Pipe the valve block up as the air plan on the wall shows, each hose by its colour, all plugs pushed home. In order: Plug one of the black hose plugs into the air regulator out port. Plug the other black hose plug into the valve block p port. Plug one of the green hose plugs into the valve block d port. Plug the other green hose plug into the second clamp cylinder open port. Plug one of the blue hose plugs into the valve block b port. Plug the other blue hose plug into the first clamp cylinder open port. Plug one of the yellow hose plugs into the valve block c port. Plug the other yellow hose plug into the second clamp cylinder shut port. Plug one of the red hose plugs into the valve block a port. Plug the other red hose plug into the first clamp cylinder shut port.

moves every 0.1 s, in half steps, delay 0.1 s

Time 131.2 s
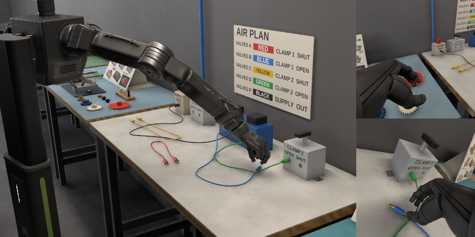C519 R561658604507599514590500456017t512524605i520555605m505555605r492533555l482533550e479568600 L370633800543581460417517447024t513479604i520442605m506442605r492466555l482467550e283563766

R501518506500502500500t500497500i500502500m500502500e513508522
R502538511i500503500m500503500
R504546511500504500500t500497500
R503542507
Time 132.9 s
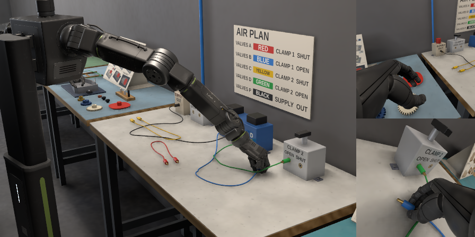C519 R562667606507599514589500454010t512527605i521550606m505551605r492533555l482533550e482574608 L370633800543581460417517447024t513479604i520442605m506442605r492466555l482467550e283564766

Ri499500499m500495500
Rm500497500
Rt500506499i499498500m500499499
Rt500511497i499495499m499497498r500500498l500500498
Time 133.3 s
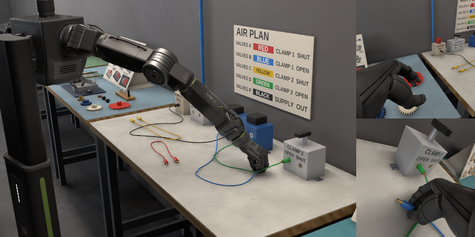C519 R562667606507599514589500454010t513526604i520550605m506547605r492533555l482533550e482574608 L370633800543581460417517447024t513479604i520442605m506442605r492466555l482467550e283564766

Rt501514495i499494498m499495497
R496496501t501513496i499494498r500500497l501500498
R490470506507502504500i499493498m500494498l501500498
R482442516517506508500r500500498
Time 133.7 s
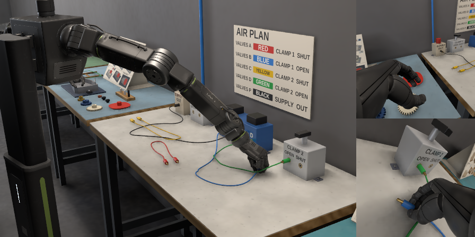C519 R562667607507599514589500454007t512529604i520550605m505548605r492533553l483533547e482573607 L370633800543581460417517447024t513479604i520442605m506442605r492466555l482467550e283564766

R469426534526510512500r500500498l500500498
R455426551533514516500
R442438573537516517500r500500498l500500498
R434452589539518517500
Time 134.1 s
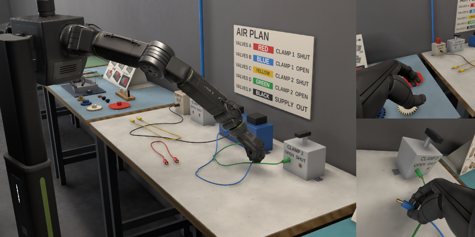C519 R557656613502596528585513449007t512529604i520549605m506548605r492533551l482533545e478564597 L370633799543581460417517447024t513479604i520442605m506442605r492466555l482467550e283564766

R430466605537520519500
R426478612533522518500r500501498l500501499
R427488618528524519500
R426492622523524518500
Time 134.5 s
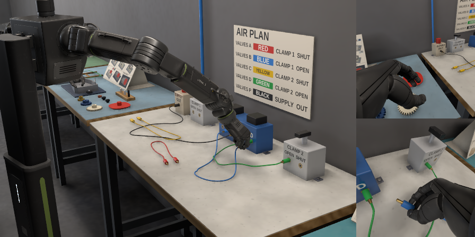C519 R546651630498589546577531444007t512529604i520549605m506548605r492534548l482533544e475561593 L370633800543581460417517447024t513479604i520442605m506442605r492466555l482467550e283564766

R426496624518522519500
R426498624512522519500t501512496m499494497r499501499l500501499
R426498622510520519500e530506540
R426498624508520518500
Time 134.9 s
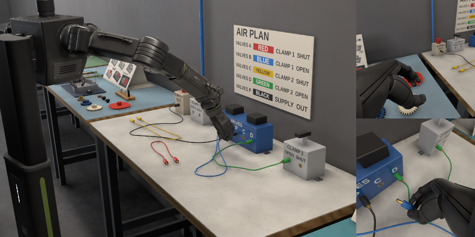C519 R534650651496584555565544438007t512529604i520549605m505548605r492535547l482534543e478562597 L370633800543581460417517447024t513479604i520442605m506442605r492466555l482467550e283564766

R426498622508520518500
R426500622508518518500
R428500623508518518500
R428500621508518516500e534516574
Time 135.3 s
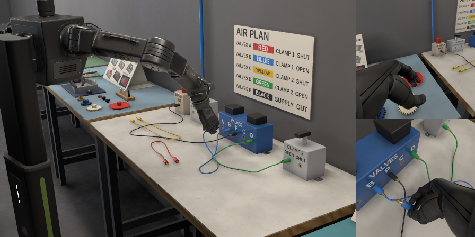C519 R522650672494581559553553433007t512529604i520549605m505548605r491535547l482535543e483564606 L370633800543581460417517447024t513479604i520442605m506442605r492466555l482467550e283564766

R428498621508516516500e533514580
R428498621508516516500e530514583
R426498622510514519500e526514588
R428500621509512521500
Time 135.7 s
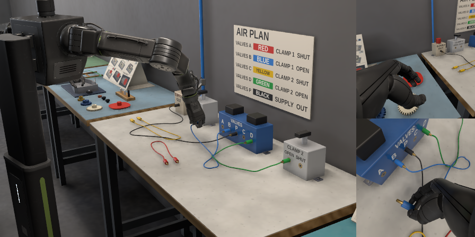C519 R510650693493577563541560431007t512529604i520549605m505548605r491535547l482535543e489567620 L370633800543581460417517447024t513479604i520442605m506442605r492466555l482467550e283564766

R428502621511508523500
R430504621511506525500
R433508620512502527500
R438514617514500528500
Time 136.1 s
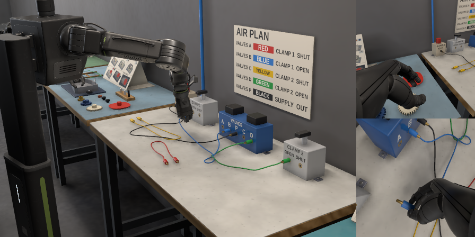C519 R499651714486572568529569433007t512529604i520549605m505548605r491535547l482535543e491571635 L369633800543581460417517447024t513479604i520442605m506442605r492466555l482467550e283563766

R449526611516498526500e492536586
R464536600519498525500
R486536579516498520500
R503532558513498513500
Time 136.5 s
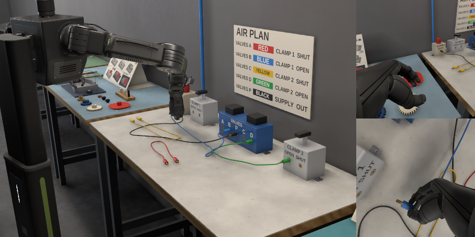C519 R490655733475563574518578440007t512529604i520549605m505548605r491535547l482535543e489578649 L369633800543581460417517447024t513479604i520442605m506442605r492466555l482467550e283564766

R511520533
hold
R504502501502500500500
hold
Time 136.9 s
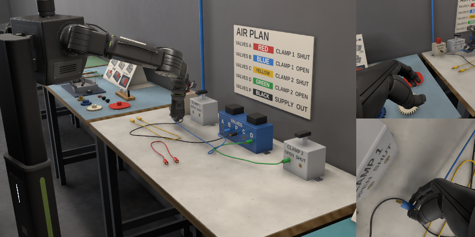C519 R491658739471558576515581443007t512529604i520549605m505548605r491535547l482535543e488581653 L369633800543581460417517447024t513479604i520442605m506442605r492466555l482467550e283564765

hold
hold
Rt501511497i499493497r500501500
R502498500500502498500
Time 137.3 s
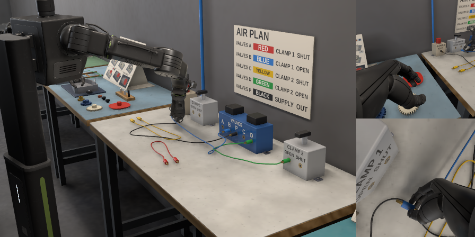C519 R491658739471558576514581443007t512528604i520549605m505548605r491535547l482535543e487581653 L369633800543581459417517447024t513479604i520442605m506442605r492466555l482467550e283564765

R517498508504506493500
R533498516505512487500
R543498518505512487500t503514495i499494498
R541498518505510489500
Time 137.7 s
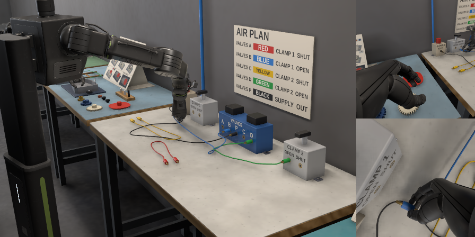C519 R496658741478558578516581444007t511528604i520548605m505547605r491536547l482535543e487581654 L369633800543581460417517447024t513479604i520442605m506442605r492466555l482467550e283564765

R535498517502506492500
R530500513
R526498512
R520498509
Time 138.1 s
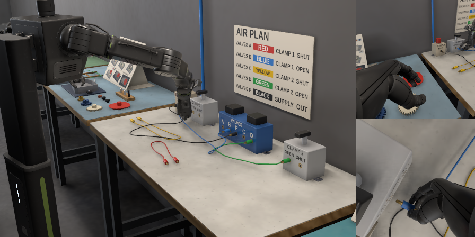C519 R501658744482558579517581444007t512528604i520549605m505548605r491536547l482535543e486581657 L369633800543581460417517447024t513479604i520442605m506442605r492466555l482467550e283564765

R519498508
R519498508
R519498508
R518496510
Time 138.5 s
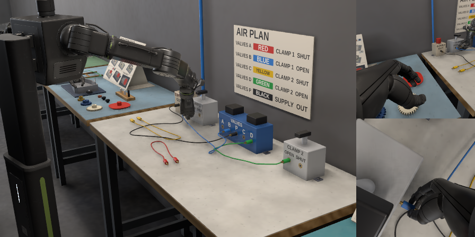C519 R504658746482558579517581444007t511529604i520549605m505548605r491536547l482535543e485582660 L369633800543581460417517447024t513479604i520442605m506442605r492466555l482467550e283564765

hold
hold
hold
hold
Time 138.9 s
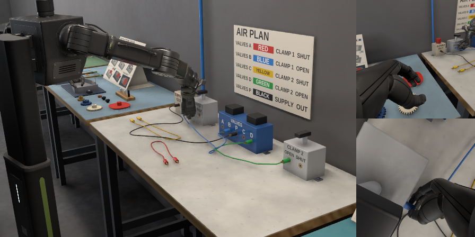C519 R505658746482558579517581444007t511529604i520549605m505548605r491536547l482535543e485583661 L369633800543581460417517447024t513479604i520442605m506442605r492466555l482467550e283564766

R511496505t504516494i498491497m500492496
R515494506t504517494m500491496
R519494508
R520494509
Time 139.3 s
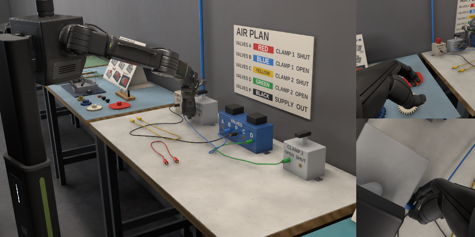C519 R506658747481559579517581444006t510530604i520550605m504548605r491536547l482535543e485583662 L369633800543581460417518447024t513479604i520442605m506442605r492466555l482467550e283564766

R520494511
hold
hold
hold
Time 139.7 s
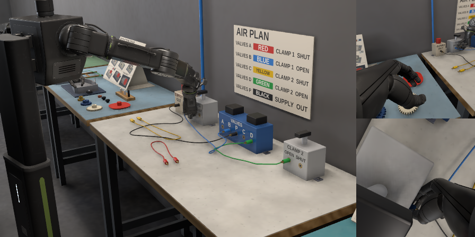C519 R507658747481559579517581444006t510530604i520550606m504549605r491536547l482535543e484583663 L369633800543581460417518447024t513479604i520442605m506442605r492466555l482467550e283564766

R509496504
R506498501e502492499
R502498500e504490499
R500498498
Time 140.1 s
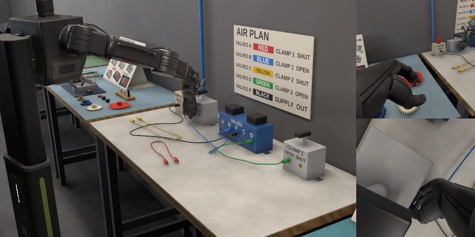C519 R506658747482559579517581444006t510530604i520550606m505549605r491536547l482535543e485582663 L369633800543581460417518447024t513479604i520442605m506442605r492466555l482467550e283563766

R497498497
R495500495
hold
hold
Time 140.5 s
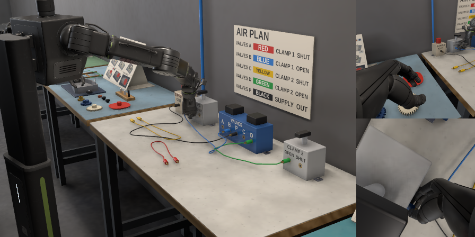C519 R506658747482558579517581444006t512530604i520550606m505548605r491536547l482535543e485581662 L370633800543581459417517447024t513479604i520442605m506442605r492466555l482467550e283564766

Rt501512496i499493497m500494497
R497498497i499494498
hold
Rt501513496i499493498
Rt500507498i499496499m500497499
Rt500499500i500500499m500499500
Ri500501500m500501500
Rt500499500i500502500m500502500
Rt500498500i500502500m500502500
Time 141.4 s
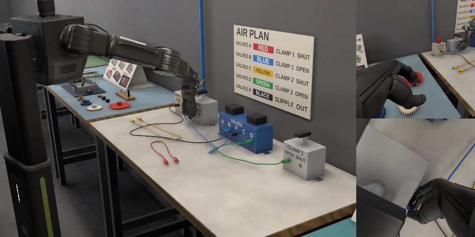C519 R506658747482558579517581444011t512527604i521552606m506550606r491536547l482535543e485581661 L369633800543581460417517447024t513479604i520442605m506442605r492466555l482467550e283564765

Rt500497500i500503500m500503500
Rt500494500i500506500m500507500r500500502l500500502
Ri499505500r500499503l500499503
Rr500498504l500498505
Rt501499500r500499505l500499503
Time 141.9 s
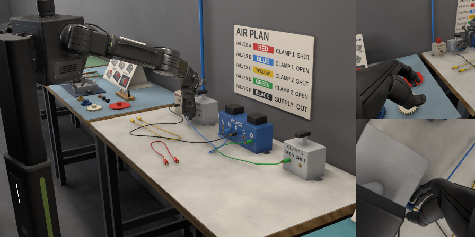C519 R506658747482558579517581444023t512522604i520558605m506557606r492535550l482534545e485581661 L369633800543581459417517447024t513479604i520442605m506442605r492466555l482467550e283564765

R497490485500498498500r500500503l500500503
R494476466497496495500r500501503
R485464449492490490500r500500502
R474458447487482485500l501500501
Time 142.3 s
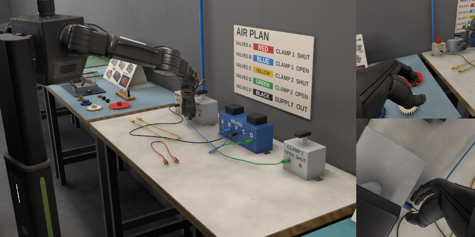C519 R505656744482559579519580444024t513521604i520558605m506558606r492535554l481533549e487579657 L369633800543581459417517447024t513479604i520442605m506442605r492466555l482467550e283564765

R460460453484474480500
R448464467485468476500
R436472483488462474500l500500501
R432480494492460473500
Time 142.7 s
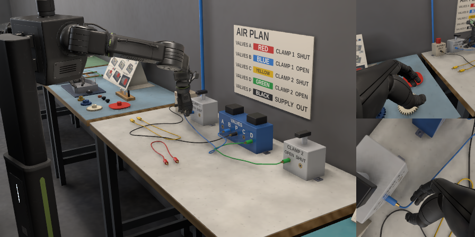C519 R498650737479568571537572442024t513521604i520558605m506558606r492534555l482533549e490573652 L369633800543581459417517447024t513479604i520442605m506442605r492466555l482467550e283564765

R427486503495456476500e502480517
R430490510497454479500e499488520
R431494515496454483500e497490528
R434494517497454485500e496496528
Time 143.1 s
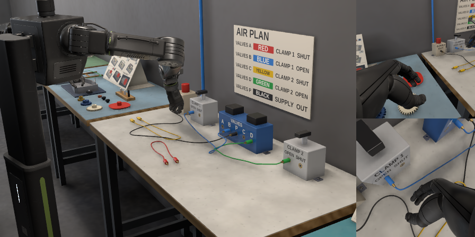C519 R486648738472573562560564452024t513521604i520558605m506558606r492534555l482533550e490570654 L369633800543581459417517447024t513479604i520442605m506442605r492466555l482467550e283564765

R434496519497452485500e494494534
R438498520499452485500
R437500522500452484500
R438500520502452484500
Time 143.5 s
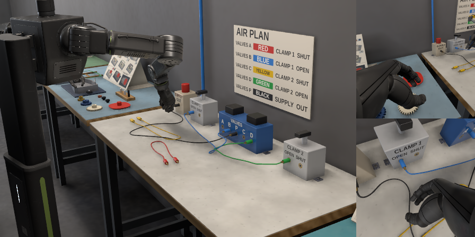C519 R475648741463577552576557470024t513521604i520558605m506558606r492534555l482533550e489570660 L369633800543581459417517447024t513479604i520442605m506442605r492466555l482467550e283563766

R438500520502452484500
R438502520502452484500
R440504521502454484500e488494540
R440506521500454484500
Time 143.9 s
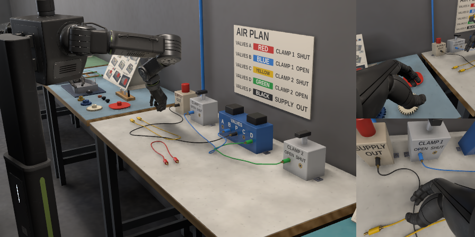C519 R465648745458581542587549493024t513521604i520558605m506558606r492534555l482533550e487570666 L369633800543581460417517447024t513479604i520442605m506442605r492466555l482467550e283564766

R444506520498456481500
R446510518495456476500
R449512517494458474500
R451512515493462470500
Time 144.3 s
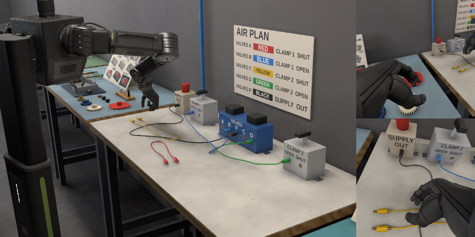C519 R456650748459586529591538515024t513521604i520558605m506558606r492534555l482533550e484569674 L369633800543581459417517447024t513479604i520442605m506442605r492466555l482467550e283564765

R453514516493464468500
R456516514492466465500
R458518513492468463500e460518554
R460518511493470461500e459522550
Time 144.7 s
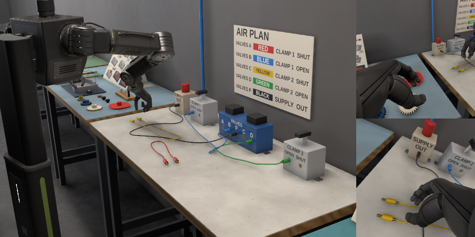C519 R448653751471594517592522533024t513521604i520558605m506558606r492534555l482533550e479570684 L369633800543581460417517447024t513479604i520442605m506442605r492466555l482467550e283564765

R461518509495470460500
R461520509497472458500
R468516507498478465500
hold
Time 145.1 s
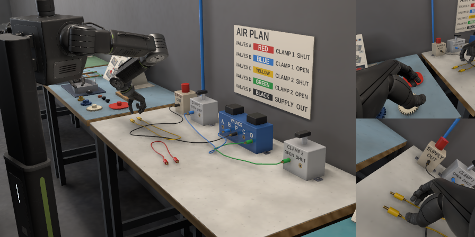C519 R442657753491599511588503548024t513521604i520558605m506558606r492534555l482533550e471574692 L369633800543581460417517447024t513479604i520442605m506442605r492466555l482467550e283563766

R492504500500494490500
hold
hold
hold
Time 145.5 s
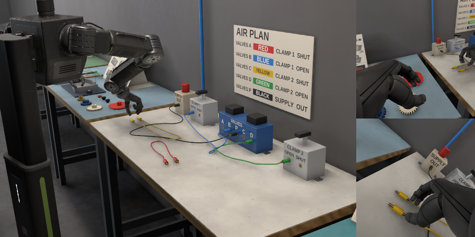C519 R441658753497599510586497552024t513521604i520558605m506558606r492534555l482533550e470574693 L369633800543581459417517447024t513479604i520442605m506442605r492466555l482467550e283563766

R495520503
R492538508
R492548508
R495544503e480528508
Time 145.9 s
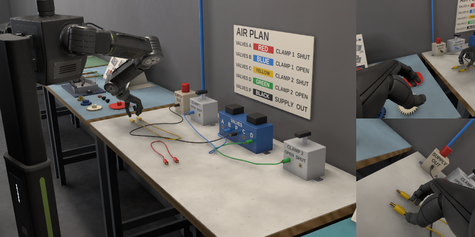C519 R440662754497599510586497552024t513521604i520558605m506558606r492534555l482533550e467578694 L369633800543581460417517447024t513479604i520442605m506442605r492466555l482467550e283563766

R496534499
R499522498
R500512498
R500506498
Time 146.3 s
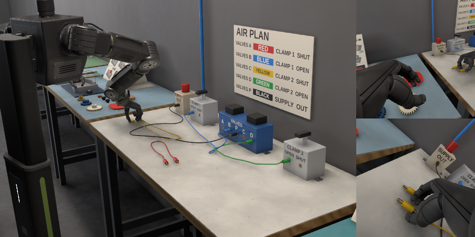C519 R440667755497599510586497552024t513521604i520558605m506558606r492534555l482533550e465581695 L369633800543581460417517447024t513479604i520442605m506442605r492466555l482467550e283564766

hold
hold
Rt500502500i500497500m500497500
Rt500504500i500494500m500495500
hold
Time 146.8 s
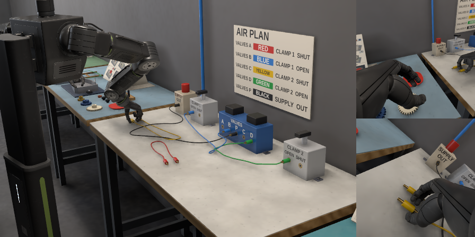C519 R440667755497599510586497552022t513522604i520556606m506556605r492534555l482533550e465581695 L369633800543581460417517447024t513479604i520442605m506442605r492466555l482467550e283564766

Rt500505500i500494500m500495500
Rt500505500i500494500m500495500
Rt500505500i500494500m500495500
Rt500506500i500494500m500495500
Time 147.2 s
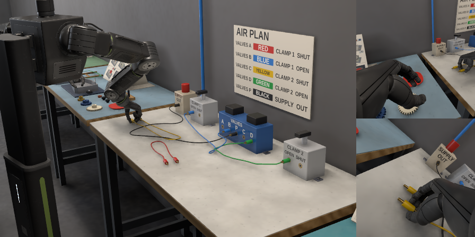C519 R440667755497599510586497552012t512525605i520549606m506550605r492534555l482533550e465581695 L369633800543581460417517447024t513479604i520442605m506442605r492466555l482467550e283564766

Rt500501499i500499499m500495500
Rt500504499i500498499m500499500
Rt501510497i499494498m499498498
Rt501515496i499492498m499497498r500500498l500500498
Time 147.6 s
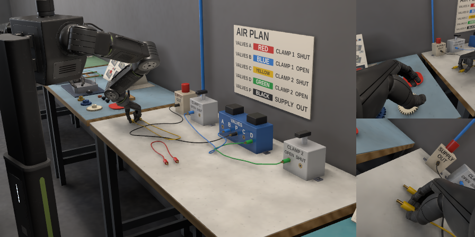C519 R440667755497599510586497552010t512524605i520548606m506547605r492534555l482533550e465581695 L369633800543581459417517447024t513479604i520442605m506442605r492466555l482467550e283564766

Rt502518494i498491497m499495497l501500498
R501498496500500502500t502517495r500500498l501500498
R506480493502504509500m500495498r500500498l501500498
R511458488504508517500t502515495i498490496r500500498
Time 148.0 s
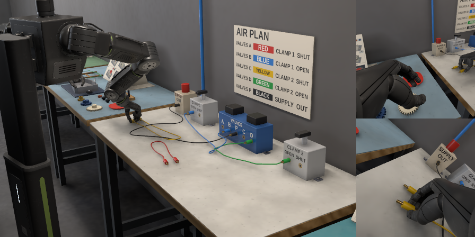C519 R440667755496599510586498552007t512527604i521547606m505547605r492534553l482533548e466581694 L369633800543581459417517447024t513479604i520442605m506442605r492466555l482467550e283564766

R519442480508512527500r500500498l500500498e555462458
R525440473510514535500e562460445
R533448465513516540500i497491497m499494497r500500498l500500498
R538456460515518542500
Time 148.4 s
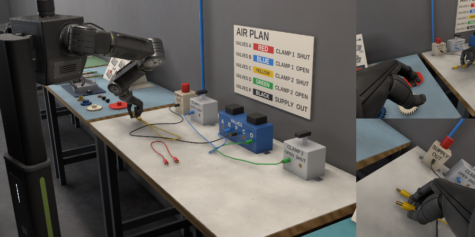C519 R442659752482597515588509546007t511527604i522546606m506547605r492534551l482533546e476575686 L369633800543581459417517447024t513479604i520442605m506442605r492466555l482467550e283563766

R544464453517520543500r500500498l500501498
R550470446517522543500
R555478439517524541500e549492386
R559484432518526539500t503515495r500501499l500501499e541496380
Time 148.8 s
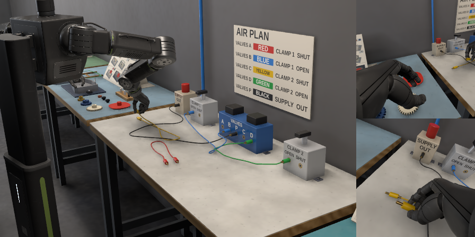C519 R449653745462588527589527537007t511527604i521547606m505547605r492534549l482534544e486573668 L369633800543581459417517447024t513479604i520442605m506442605r492466555l482467550e283563766

R565490423516530537500e532498374
R572492414515534532500e523498366
R578496403512538526500e513498367
R584498397510542519500r499501499e505492368
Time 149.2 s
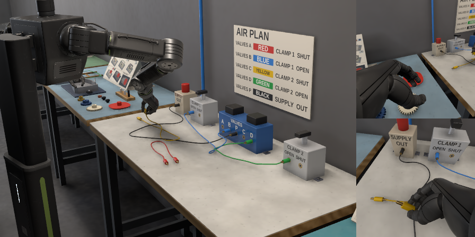C519 R460651733451576543587542524007t511527604i521547606m505547605r492535548l482535543e490573646 L369633800543581459417517447024t513479604i520442605m506442605r492466555l482467550e283563766

R589498394505546514500
R590500390500548508500
R590500388497548505500
R590500388495550503500e480480403
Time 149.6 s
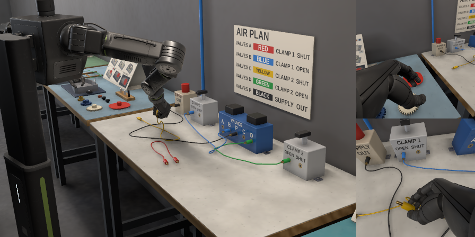C519 R475650716459571557588548503007t511527604i521547606m505547605r491536547l482535543e489571625 L369633800543581459417517447024t513479604i520442605m506442605r492466555l482467550e283563766

R590500388494550501500e478476411
R590498390494550501500e474478418
R590500390494550501500e473476424
R589500392496550501500
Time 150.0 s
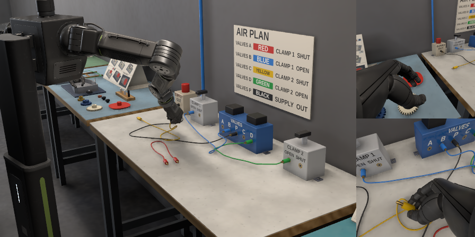C519 R491650697476573564584549476007t511527604i521547606m505547605r491536547l482535543e485567610 L370633800543581459417517447024t513479604i520442605m506442605r492466555l482467550e283564766

R589500394494550501500
R586498395490548500500
R585498399485548501500
R583498402481546502500
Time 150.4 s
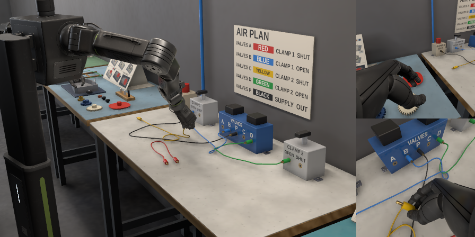C519 R506650680494575566573548452007t511527604i521547606m505547605r491536547l482535543e480564601 L369633800543581460417517447024t513479604i520442605m506442605r492466555l482467550e283563766

R579500408477544503500
R576502413474542504500
R573508417472542506500
R572514422470540507500
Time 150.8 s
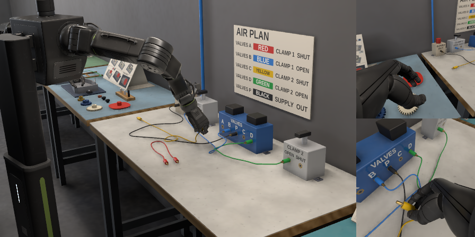C519 R520651664508583555557542429007t511527604i521547606m505547605r491536547l482535543e479563600 L370633800543581460417517447024t513479604i520442605m506442605r492466555l482467550e284563766

R567524434471536510500e525508543
R563532449473532510500e528512554
R559530469478526507500e531512561
R549524483485520505500
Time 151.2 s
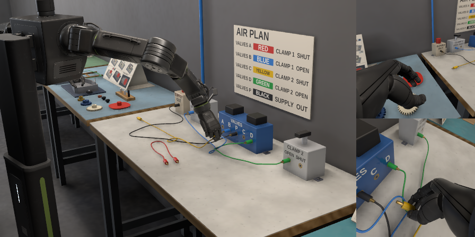C519 R532656653512591540539532414007t511527604i521547606m505547605r491536547l482535543e483565607 L370633800543581460417517447024t513479604i520442605m506442605r492466555l482467550e284563766

R532512495
hold
R504500499
R500500498498500500500
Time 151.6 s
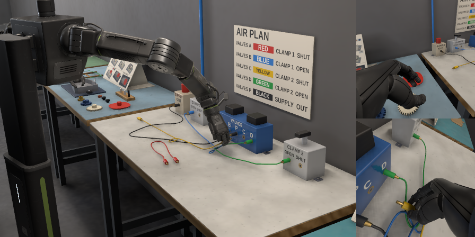C519 R537658652513593534532529410007t511527604i521547606m505547605r491536547l482535543e485566611 L370633800543581460417517447024t513479604i520442605m506442605r492466555l482467550e283564765

hold
hold
R521500507493502513500
R541498516486502523500
